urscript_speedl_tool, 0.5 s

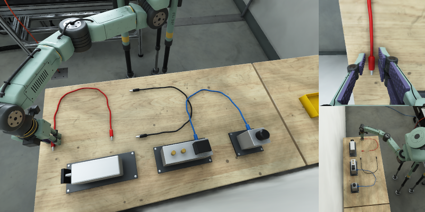R -364 656 150, 0 100 0, 98 0 19, 27. Camera 675, 7 90 42, 100 -7 0

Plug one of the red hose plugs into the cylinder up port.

speedl(in_tool([0.000, 0.000, 0.000, 0.00, 0.00, 0.00]), a=5)
rq_move(255)
